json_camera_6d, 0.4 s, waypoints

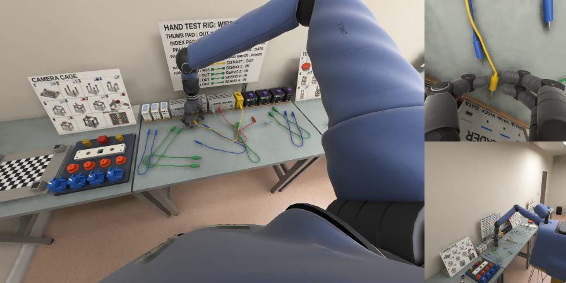R -98 -111 847, 0 61 79, -76 52 -40, 22, tips 0 -23 159, 15 22 160, -15 21 160. Base. Head -12 52. Camera 617, 0 -61 -79
{"arm": {"position": [-0.098, -0.111, 0.847], "rotation": [0.655, 0.601, -0.459, -0.756, 0.519, -0.399], "gripper": 0.022, "thumb": [0.000, -0.023, 0.159], "index": [0.015, 0.022, 0.160], "middle": [-0.015, 0.021, 0.160]}, "base": [0.000, 0.000, 0.000], "head": [-0.208, 0.907]}

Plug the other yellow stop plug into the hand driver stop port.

{"arm": {"position": [-0.099, -0.103, 0.857], "rotation": [0.654, 0.602, -0.458, -0.757, 0.518, -0.399], "gripper": 0.023, "thumb": [0.000, -0.024, 0.159], "index": [0.015, 0.022, 0.160], "middle": [-0.015, 0.022, 0.160]}, "base": [0.000, 0.000, 0.000], "head": [-0.208, 0.907]}
